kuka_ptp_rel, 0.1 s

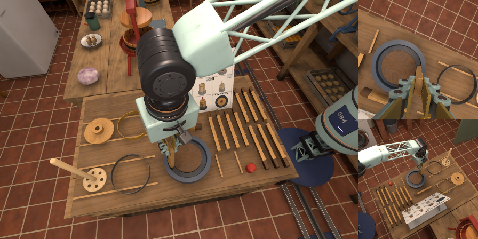R joints -5 51 64 1 62 79, 1017 83 1064, 4 1 -100, 96 27 4, 15. Torso joints 155. Camera 1009 291 1593, -6 -50 -86, -99 16 -2

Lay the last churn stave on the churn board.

PTP_REL {A1 0.00, A2 -0.08, A3 -0.15, A4 0.00, A5 0.23, A6 0.00}
GRIP(0.0)
